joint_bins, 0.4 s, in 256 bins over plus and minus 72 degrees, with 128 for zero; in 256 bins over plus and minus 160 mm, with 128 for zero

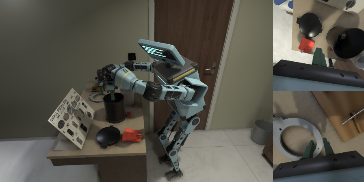R joints 107 43 -93 48 -88 84 -135, 617 -459 932, 0 0 -100, -64 -77 0, 31. L joints 130 18 -87 64 103 -105 35, 572 124 1181, 1 0 -100, -23 -97 0, 0. Torso joints 453. Base. Camera 646 1088 1773, -22 -84 -50, -96 27 -5

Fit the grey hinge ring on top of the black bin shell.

124 128 128 127 128 124 129 72 128 128 128 128 128 128 128 2 128 128 128 128
